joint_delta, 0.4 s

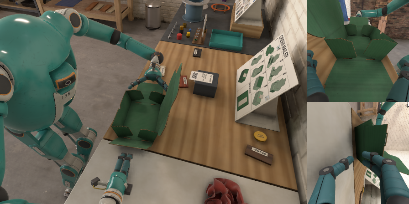R joints 38 61 -19 80 135 -79 -92, 469 -245 55, -2 95 -31, -1 31 95, 20, tips 0 -19 145, 12 18 146, -12 18 146. L joints 37 56 -25 90 135 -64 0, 460 153 44, 2 -97 -23, -100 -2 0, 126, tips 0 100 128, 12 -101 130, -12 -99 131. Torso joints 431. Base. Camera 631 -620 742, -14 71 -70, 98 20 1

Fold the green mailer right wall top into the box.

R499499500505499504503501t500500500i500500500m500500500 L498494497510493514505500t500502498i500498498m500497498 B500500500
